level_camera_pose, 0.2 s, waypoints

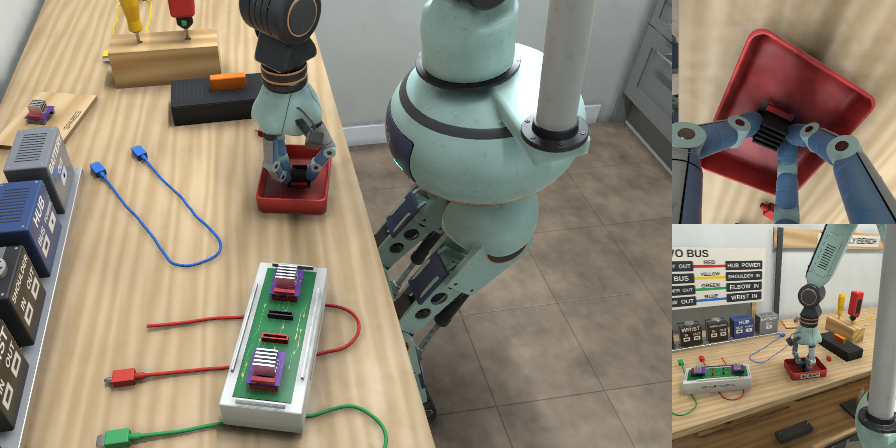R -65 567 708, 0 100 0, -100 0 6, 15, tips 0 -29 145, 5 7 147, -5 7 147. Base. Camera 1444, 0 69 72, 100 0 0
R484642427500600500400500506015t500500500i500500500m500500500 B500500500

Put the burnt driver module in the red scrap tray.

R484642427500600500400500506020t500521491i478483478m523483478
